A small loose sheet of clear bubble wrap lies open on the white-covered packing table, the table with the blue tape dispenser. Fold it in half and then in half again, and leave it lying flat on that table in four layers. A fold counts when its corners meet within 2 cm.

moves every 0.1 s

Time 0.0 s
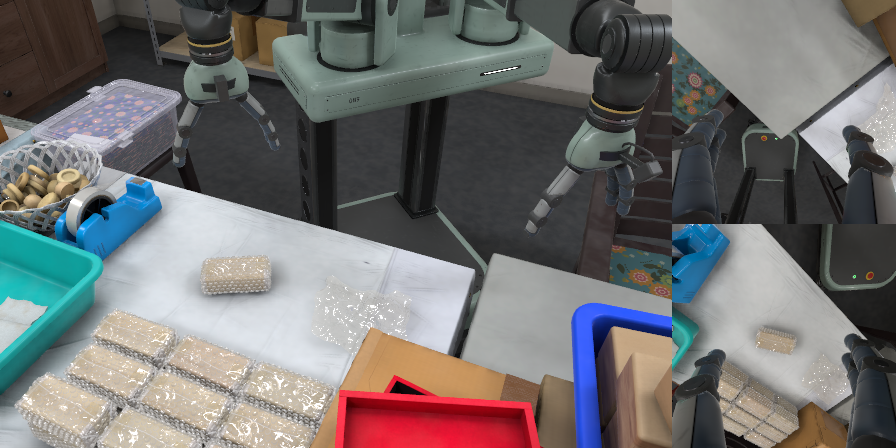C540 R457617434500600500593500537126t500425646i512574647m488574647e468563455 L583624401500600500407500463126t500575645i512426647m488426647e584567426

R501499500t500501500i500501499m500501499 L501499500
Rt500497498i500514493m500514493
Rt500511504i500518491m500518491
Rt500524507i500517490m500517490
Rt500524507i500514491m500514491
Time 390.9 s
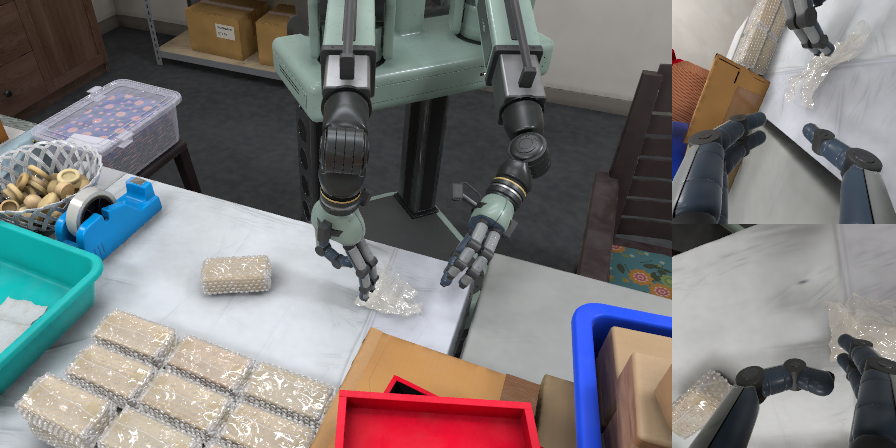C540 R498666415493600504583508445023t500527601i512567647m488568647e503602437 L546658404444547432488577563040t500530646i512473647m488472647e581622470

Rt500499498
hold
R502504500
Rt500500501 L497501496502500498500
L490503491506500494500
Rt500501502 L484505486509501491500
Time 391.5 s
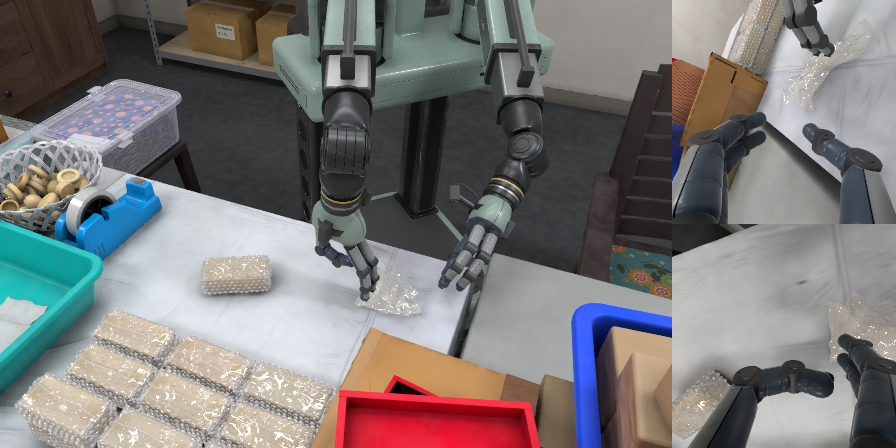C540 R498666415493600504583508445024t500526600i512567647m488568647e504602437 L544659403445551434491575566040t500530646i512473647m488472647e580621468

L481506483510501490500
Rt500501502 L481506484508501491500
Rt500500501 L481505487
Rt500499498 L482505490
Rt500499497 L483505491
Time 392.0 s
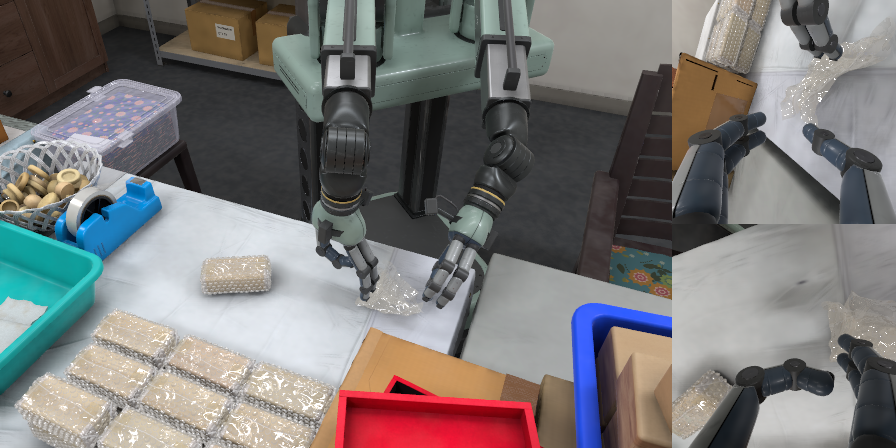C540 R498666415493600504583508445024t500527601i512567647m488568647e504602437 L536661398450561439498570572040t500530646i512473647m488472647e571618459

L484505492
L486505493
L489505494
L493506495
Rt500500501 L495508497
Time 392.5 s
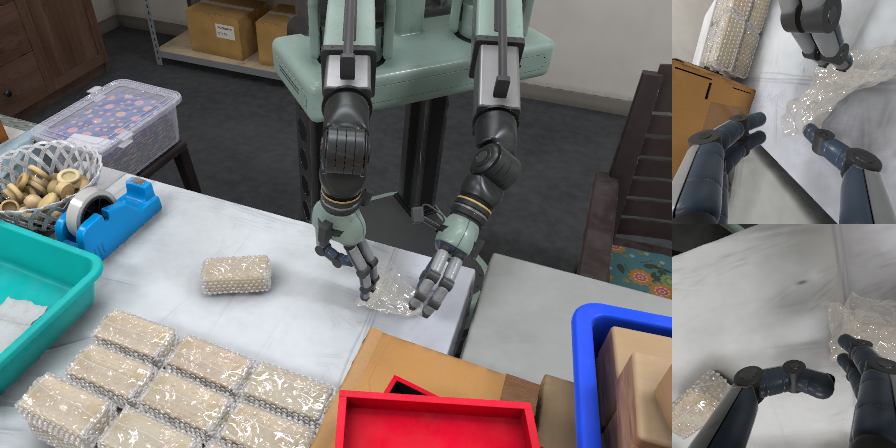C540 R498666415493600504583508445024t500526599i512567647m488568647e504602437 L531664395450561439498570572040t500530646i512473647m488472647e567620456

L498509498
Rt500500502 L499508499
Rt500501502 Lt500501500
Rt500501502 Lt500503500
Rt500501501 L500504499t500505501
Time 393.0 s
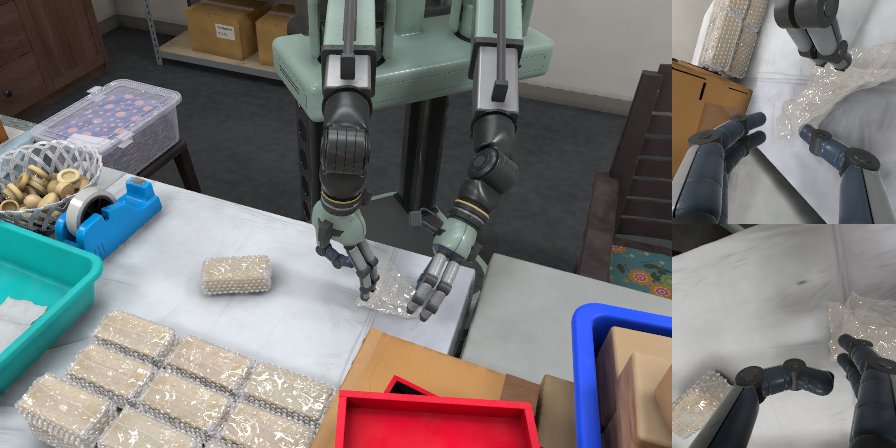C540 R498666415493600504583508444023t500527602i512567647m488568647e504602437 L531665395450561439498570572035t500525644i512473647m488472647e566622456

Rt500499498 Lt500506501
Rt500499497 Lt500507502
R502504499502498502500 Lt500508502
R502504498502495502500 Lt500509502
R502504496501491502500 Lt500510502
R502504494501488503500
R502504493502487503500t500500501 Lt500511503
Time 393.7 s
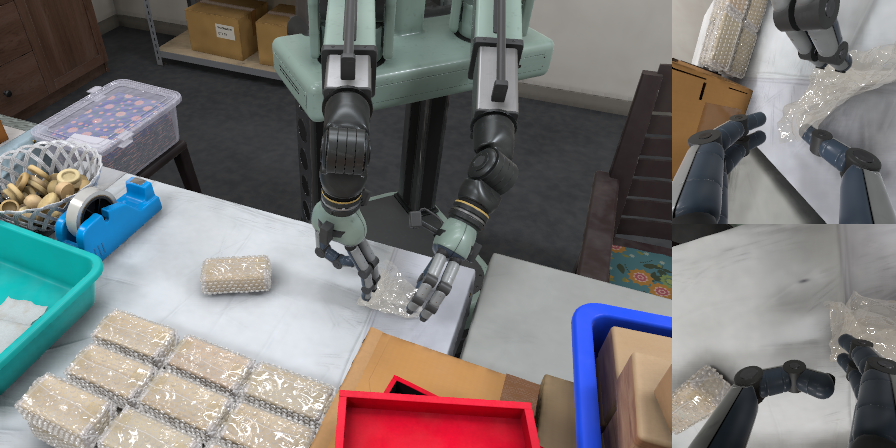C540 R498666414493600503586508450024t500526599i512567647m488568647e504602437 L531665395450561439498570572036t500525644i512473647m488472647e566622456

R502504493502486503500 Lt500511503
R502504493502486502500t500500502 Lt500512503
R502504493502485502500t500501502
R503504493502485502500 Lt500513502
R503504492501485502500
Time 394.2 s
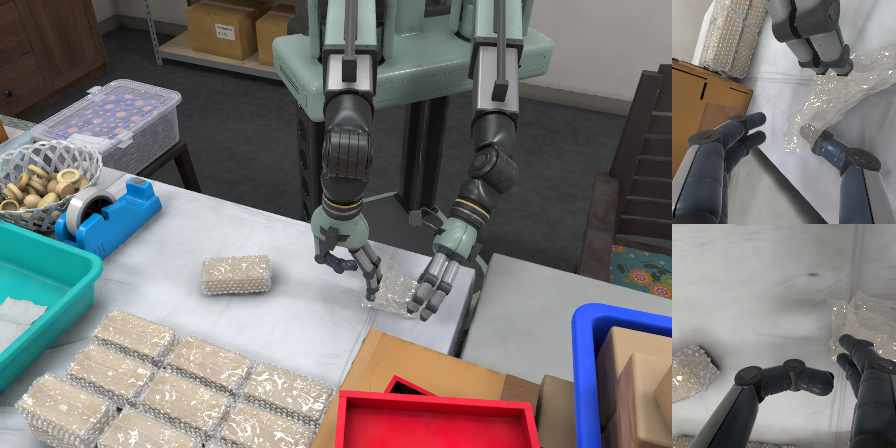C540 R498666411492600502594508467023t500527602i512568647m488568647e504603435 L531665395450561439498570572037t500526645i512473647m488472647e566622456

R504504493501486503500t500499498 Lt500513502
R504504493501486503500t500499497 Lt500514502
R504504493501486503500
R504504493501486502500t500499499 Lt500515502
R504504493501486502500
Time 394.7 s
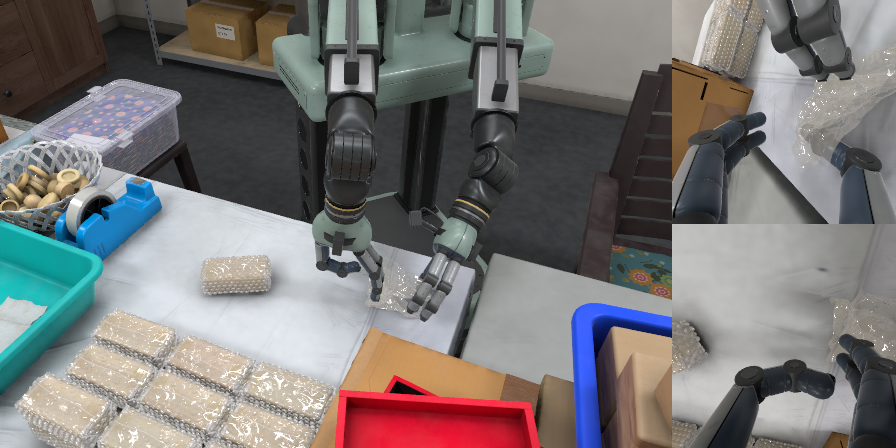C540 R499666408491600500598509485024t500526599i512568647m488567647e505602433 L531665395450561439498570572037t500527645i512473647m488472647e566621456

hold
Rt500500501 Lt500515503
R502504499501497503500t500501501 Lt500516503
Rt500501502
Rt500501502 Lt500516502
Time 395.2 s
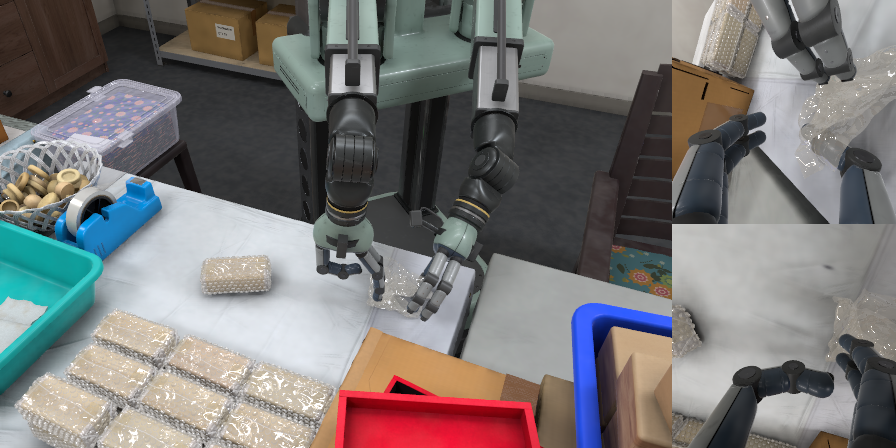C540 R500666407491600500599509493024t500527600i512568647m488567647e505602432 L531665395450561439498570572038t500528645i512473647m488472647e566621456

Rt500501503
R500504501t500500501
R498504502501501502500t500499498
R495504503501502502500t500499497
R493504504501503502500
